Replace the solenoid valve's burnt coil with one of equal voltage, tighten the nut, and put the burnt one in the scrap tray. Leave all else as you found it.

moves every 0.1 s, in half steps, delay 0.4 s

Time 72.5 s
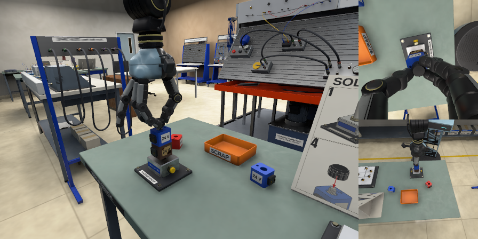C519 R484538379500600500411500455018t500479675i530510677m500520678r470595676e415405311

R500490500
hold
hold
hold
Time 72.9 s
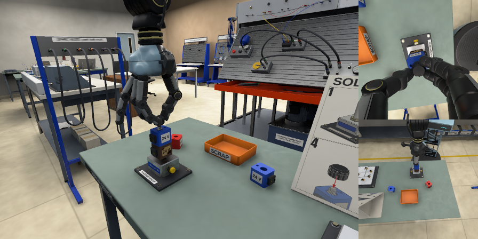C519 R484536379500600500411500455018t500479675i530510677m500520678r470595676e414405311

R500492500
R501486498
R504480491
R511482480
R522490464
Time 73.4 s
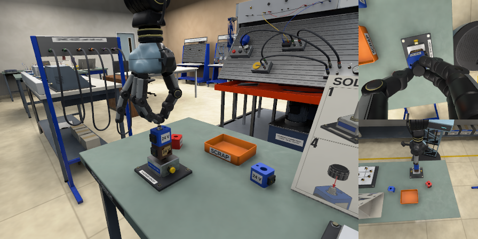C519 R485535379500600500411500455018t500479675i530510677m500520678r470595676e414404311

R531502452
R539510440
R543512431e518520457
R544512427e524530440
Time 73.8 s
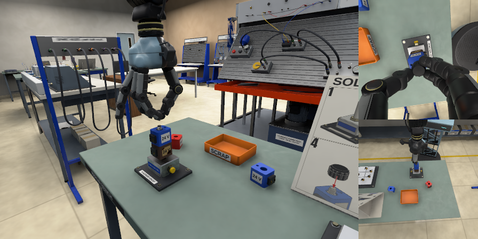C519 R486531377500600500411500455018t500479675i530510677m500520678r470595676e412403310

R547516425e525534436
R546518427e528540433
R540526434m500470485e526540441
R529546452
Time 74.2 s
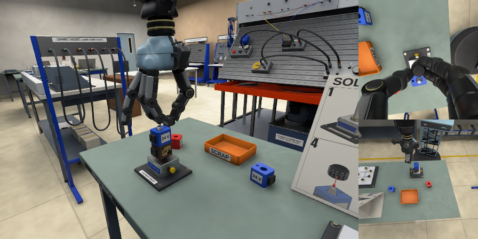C519 R493533365500600500411500455018t500479675i530510677m500520678r470595676e414405303

R515568475
R504582493500500500500
R501586498
R498584499
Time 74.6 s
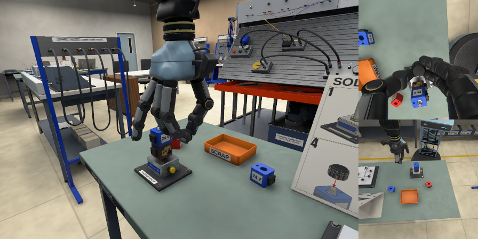C519 R502537350499600500411499455018t500479675i530510677m500520678r470595676e420414289

R496578499
R498568499
R499560498
R500548500
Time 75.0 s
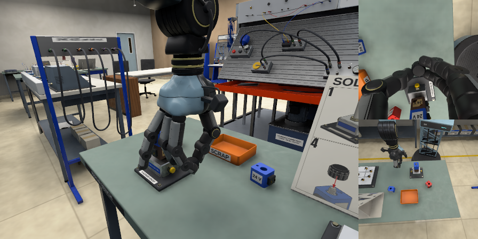C519 R505553347499600500411499455018t500479675i530510677m500520678r470595676e427421287

R499538502
R500526500
R500518500
hold
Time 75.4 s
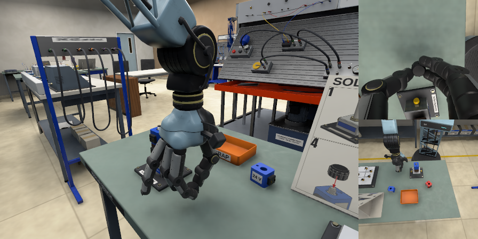C519 R504568346499600500411499455018t500479675i530510677m500520678r470595676e433428288

R500502500
Ri500484493
hold
hold
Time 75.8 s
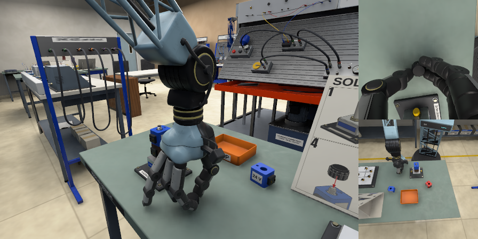C519 R504574346499600500411499455018t500479675i530510677m500520678r470595676e435431289

R498502499
R498504499
hold
hold
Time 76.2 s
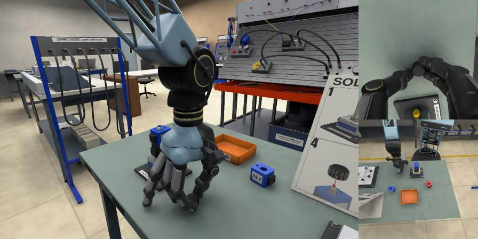C519 R504574346499600500411499455018t500479675i530510677m500520678r470595676e435431289

R500502500t500515494i500491497m500484494
R500500500t500499500i500499500m500499500
Ri500501500m500501500
hold
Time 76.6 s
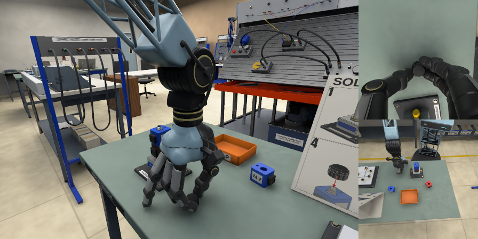C519 R504574346499600500411499455018t500479675i530510677m500520678r470595676e436431289

R499500502t500500499i500501500m500501500
Ri500501500
Rt500496500i500505500m500504500r500502499
Rt500491501i500515500m500509500r500515492
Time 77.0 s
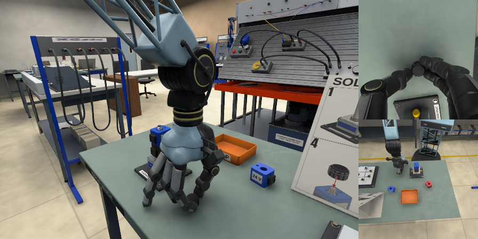C519 R504574346499600500411499455022t500476675i530511678m500521678r470595676e435431289

Rt500485500i500524499m500514499r500520489
Rt500489501i500519500m500510500r500522486
Rt500494500i500510500m500504500r500516489
R500498500i500503501r500510492
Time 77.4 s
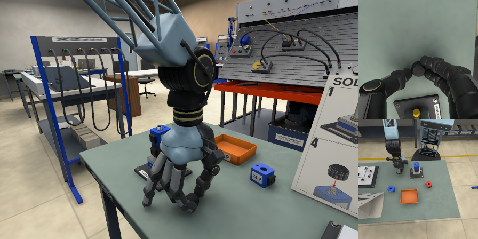C519 R504574347499600500411499455025t500475675i530513678m500523678r470595676e436431289

R498490499500502500500t500496500i500504501m500503500r500506495
R498476499500506500500t500493500i500507500m500507500
R500456500500508500500t500490500i500510500m500510500r500502498
R500440500500512500500m500509500
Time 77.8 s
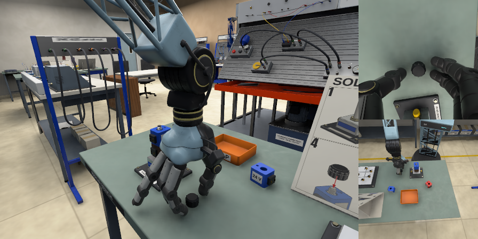C519 R504574347499600500411499455049t500463676i530534677m500535678r470618663e436431289

R500424500500514500500i500505500
R500416500500516500500
R502414501500518500500m500501500
R501418498499518502500
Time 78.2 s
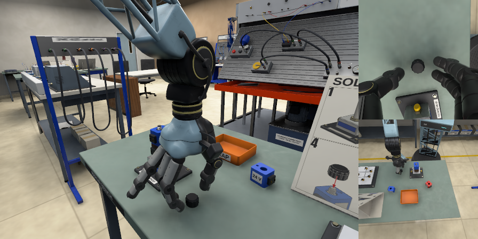C519 R504570347499600500409499458059t500458676i530540678m500540678r470624658e433428289

R500422500499514502500
R502432501500512500500
R499450502500510500500
R499468502499508502500
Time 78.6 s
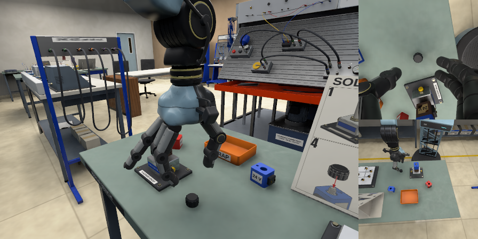C519 R504555347500600500405500467069t500453676i530545678m500545678r470624657e426419290

R499486502
hold
R500500500
hold
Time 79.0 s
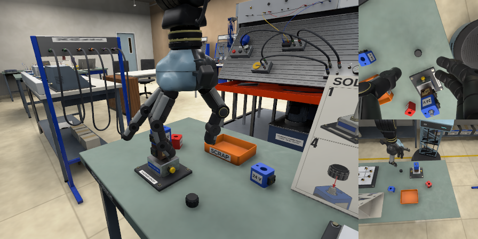C519 R504539346500600500403500478070t500453676i530545678m500546678r470624657e419412291

Ri500501500
Rt500493503i500511501m500507502
Rt500478505i500534501m500521504
Rt500464502i500557492m500532502
Rt500462498i500563481m500534499
Rt500474496i500538485m500526496
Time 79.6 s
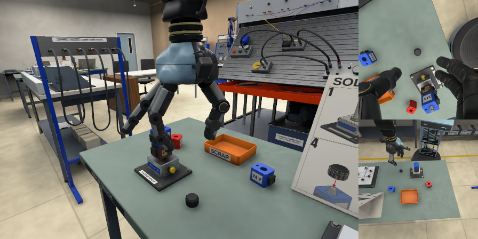C519 R504537347499600500402499480070t500453676i530545678m500546678r470624657e419412292

Ri500520488
Rt500494498i500511491
Ri500509493
Rt500500499m500498500
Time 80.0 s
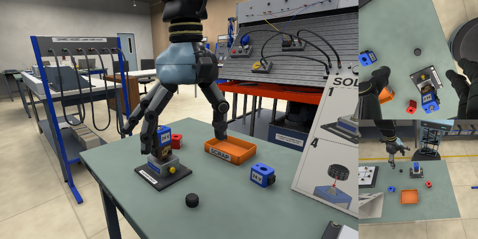C519 R504537347499600500402499480131t500422680i530599673m500576681r470624657e419412292

R498498501500502500500t500505500m500495500
R497498503500504500500t500508500m500491500
R494496507500506500500t500509500m500490500
R494496509500510500500t500510500m500490500
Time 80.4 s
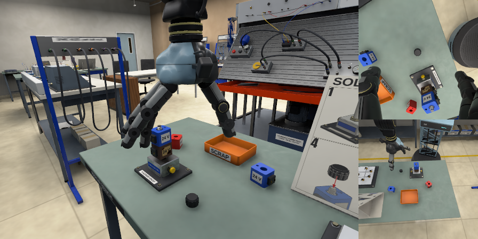C519 R504537347499600500402499480152t500408676i530622659m500590678r470624657e419412292

R493496513500514500500t500509500m500490500
R490494516500516500500t500507499m500490499
R487492519500520500500t500506499m500489499
R486490523500522500500t500506499m500489500
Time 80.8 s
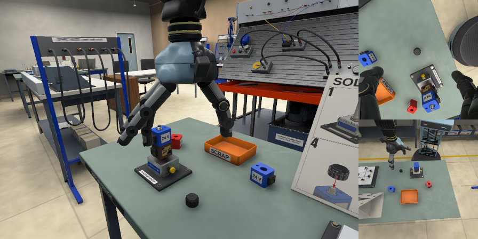C519 R503536347499600500402499482142t500416677i530625657m500581678r470624657e418411292

R485490525500522500500t500507499m500489500
R486490523500524500500t500508500m500489501
R484490523500524500500t500509500m500488500
R484490523500524500500t500509500m500488500
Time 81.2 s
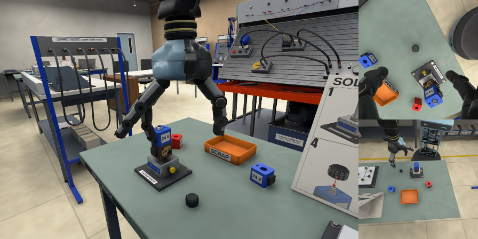C519 R501535350499600500400499495119t500425676i530624657m500568678r470624657e417409295

R484490523500524500500t500509500m500488500
R483490525500524500500t500509500m500495500
R483492525500524500500t500509500m500495500
R483492525500524500500t500510500m500496500
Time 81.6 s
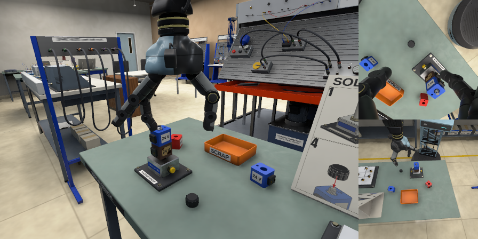C519 R498533356499600500401499512098t500433676i530624657m500555678r470624657e415406300

R483492525500524500500t500509500
R485496525500524500500t500510500m500498500e494494513
R485498525500524500500t500503500i500499501m500493499r500499501
R485500525500524500500t500511499i500495504m500480496r500494505
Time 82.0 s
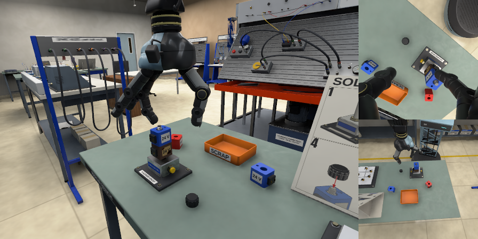C519 R495531360500600500404499528080t500442676i530624657m500545678r470624657e412404304

R485500527500524500500t500502500i500500499m500501500r500501500
R484504529500524500500t500503500i500501499m500503501
R487506527502524501500m500511502
R489508526502522501500i500502499
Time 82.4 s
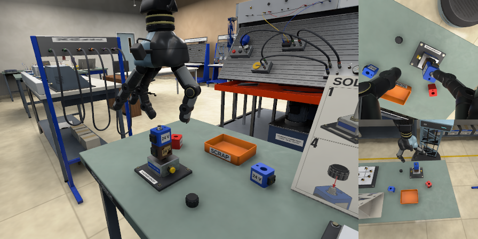C519 R491530366500600500411500546065t500453676i530624657m500541678r470624657e410402308

R490508522500518500500
R490506520500516500500m500502500
R492504516500514500500
R494504513500510500500
